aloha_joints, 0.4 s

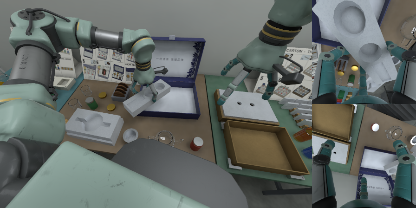R joints 108 29 -83 106 -115 125 125, 440 -105 331, 0 0 -100, 0 100 0, 142, tips 0 -82 147, 71 41 147, -71 41 147. L joints 103 46 -109 112 -113 93 -80, 458 228 160, -1 0 -100, -45 -90 0, 78, tips 0 62 146, 32 -23 146, -32 -23 146. Torso joints 379. Base. Head 22 52. Camera 96 29 606, 56 23 -80, 37 -93 0
[1.802, 0.800, -1.909, 1.961, -1.969, 1.621, -1.392, 0.55, 0.000, 0.062, 0.146, 0.032, -0.023, 0.146, -0.032, -0.023, 0.146, 1.878, 0.504, -1.444, 1.842, -2.004, 2.189, 2.189, 1.00, 0.000, -0.082, 0.147, 0.071, 0.041, 0.147, -0.071, 0.041, 0.147, 0.379, 0.000, 0.000, 0.000, 0.380, 0.915]

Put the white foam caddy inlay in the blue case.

[1.747, 0.673, -1.857, 1.803, -1.973, 1.640, -1.111, 0.44, 0.000, 0.040, 0.145, 0.031, -0.008, 0.144, -0.031, -0.008, 0.144, 1.878, 0.504, -1.444, 1.842, -2.004, 2.189, 2.189, 1.00, 0.000, -0.082, 0.147, 0.071, 0.041, 0.147, -0.071, 0.041, 0.147, 0.379, 0.000, 0.000, 0.000, 0.382, 0.914]
